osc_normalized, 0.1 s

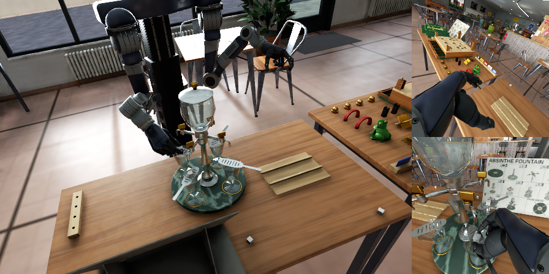R 462 -218 161, 17 57 -80, 96 -27 1, 16, tips 15 25 124, 15 69 126, 6 43 73, -10 40 66, -22 39 59. L 431 325 313, 67 -46 -58, -57 -82 0, 85, tips 15 4 124, 24 -96 126, 7 -96 125, -10 -40 66, -21 -39 59. Base. Camera 1172 -470 765, -70 37 -61, 53 84 -10

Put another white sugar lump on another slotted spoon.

[-0.006, -0.013, 0.014, 0.000, 0.000, 0.000, 0.68, 0.000, 0.000, 0.000, 0.000, 0.000, 0.000, 0.000, 0.000, 0.000, 0.000, 0.000, 0.000, 0.000, 0.000, 0.000, 0.000, 0.000, 0.000, 0.000, 0.000, 0.000, -0.76, 0.000, 0.000, 0.000, 0.000, 0.000, 0.000, 0.000, 0.000, 0.000, 0.000, 0.000, 0.000, 0.000, 0.000, 0.000, 0.000, 0.000, 0.000]
